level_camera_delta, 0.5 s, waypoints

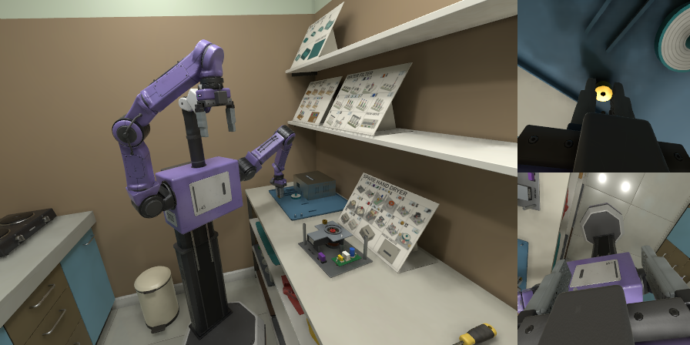R -134 84 743, 1 100 0, -71 0 -70, 94. L 95 653 1514, 0 100 0, 69 0 -73, 22. Base. Camera 682, -2 30 95, 100 8 0

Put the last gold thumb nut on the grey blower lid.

R500500500500500500500 L500479499500500500495 B500500500
